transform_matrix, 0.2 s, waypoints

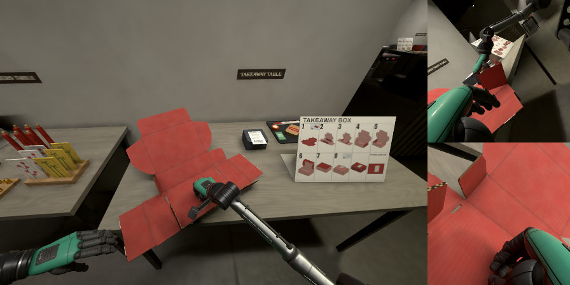R 461 14 799, 13 8 -99, 85 51 15, 4, tips 15 38 123, 21 57 125, 4 57 125, -13 58 121, -27 60 110. L 277 320 818, 16 -44 -88, -29 83 -47, 90, tips 16 6 124, 21 -97 125, 4 -102 125, -13 -102 122, -28 -101 104. Base. Head -5 35. Camera 116 -7 1367, 77 -7 -63, -9 -100 1
right matrix: -0.512 0.849 0.129 0.461 0.859 0.505 0.084 0.014 0.006 0.154 -0.988 0.799; gripper: 0.004; thumb: 0.015 0.038 0.123; index: 0.021 0.057 0.125; middle: 0.004 0.057 0.125; ring: -0.013 0.058 0.121; little: -0.027 0.060 0.110
left matrix: -0.943 -0.291 0.161 0.277 -0.333 0.834 -0.440 0.320 -0.006 -0.468 -0.884 0.818; gripper: 0.090; thumb: 0.016 0.006 0.124; index: 0.021 -0.097 0.125; middle: 0.004 -0.102 0.125; ring: -0.013 -0.102 0.122; little: -0.028 -0.101 0.104
base: 0.000 0.000 0.000
head: -0.086 0.612

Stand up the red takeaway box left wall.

right matrix: -0.511 0.851 0.118 0.458 0.860 0.506 0.073 0.011 0.003 0.139 -0.990 0.783; gripper: 0.022; thumb: 0.015 0.020 0.127; middle: 0.004 0.057 0.126; little: -0.028 0.060 0.110
left matrix: -0.924 -0.329 0.192 0.267 -0.382 0.801 -0.462 0.314 -0.002 -0.500 -0.866 0.800; gripper: 0.073; thumb: 0.015 -0.002 0.124; index: 0.021 -0.090 0.125; middle: 0.004 -0.089 0.125; ring: -0.013 -0.091 0.122; little: -0.028 -0.093 0.108
